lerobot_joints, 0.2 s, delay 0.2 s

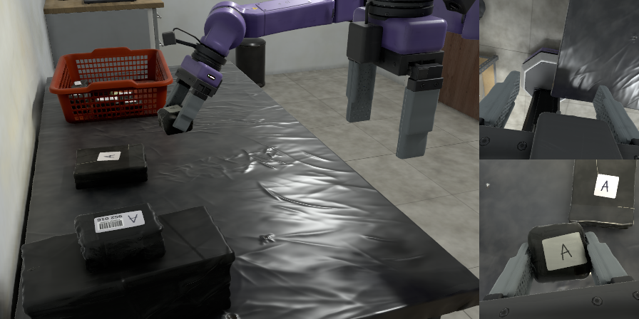R joints 93 72 82 77 80 59 -23, 638 -493 140, 56 10 -82, 18 -98 0, 62. L joints 147 -2 42 81 5 -87 70, 488 -7 292, 0 0 -100, 0 -100 0, 94. Torso joints 674. Camera 788 421 501, -27 -85 -44, -95 30 -1
{"right_j1.pos": 92.5, "right_j2.pos": 72.2, "right_j3.pos": 82.2, "right_j4.pos": 77.2, "right_j5.pos": 80.2, "right_j6.pos": 58.8, "right_j7.pos": -22.6, "right_grip.pos": 66, "left_j1.pos": 147.1, "left_j2.pos": -2.3, "left_j3.pos": 42.1, "left_j4.pos": 80.8, "left_j5.pos": 4.8, "left_j6.pos": -87.3, "left_j7.pos": 69.7, "left_grip.pos": 100, "t1.pos": 674.0}

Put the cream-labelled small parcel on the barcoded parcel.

{"right_j1.pos": 96.2, "right_j2.pos": 61.0, "right_j3.pos": 84.1, "right_j4.pos": 79.8, "right_j5.pos": 68.0, "right_j6.pos": 65.8, "right_j7.pos": -5.1, "right_grip.pos": 56, "left_j1.pos": 147.1, "left_j2.pos": -2.3, "left_j3.pos": 42.1, "left_j4.pos": 80.9, "left_j5.pos": 4.7, "left_j6.pos": -87.2, "left_j7.pos": 69.6, "left_grip.pos": 100, "t1.pos": 674.6}
